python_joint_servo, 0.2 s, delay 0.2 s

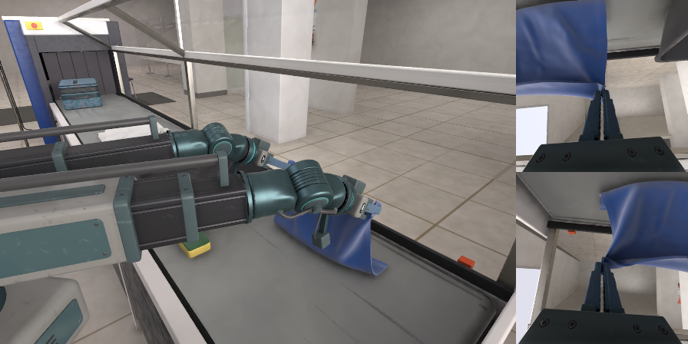R joints 65 54 53 31 -35 -36, 411 -777 198, 61 -61 -50, 71 71 0, 4. L joints -56 165 166 -17 -31 21, 605 -585 199, 61 -62 -49, 71 70 -1, 4. Torso joints 579. Camera -139 -611 529, 90 13 -42, 13 -99 -1
right.servo_j([1.134, 0.054, 0.053, 0.536, -0.615, -0.633])
right.gripper.move(0.004)
left.servo_j([-0.975, 0.165, 0.166, -0.302, -0.542, 0.358])
left.gripper.move(0.004)
torso.move(0.579)

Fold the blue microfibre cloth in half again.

right.servo_j([1.167, 0.033, 0.032, 0.574, -0.633, -0.681])
right.gripper.move(0.006)
left.servo_j([-0.988, 0.143, 0.144, -0.322, -0.546, 0.381])
left.gripper.move(0.000)
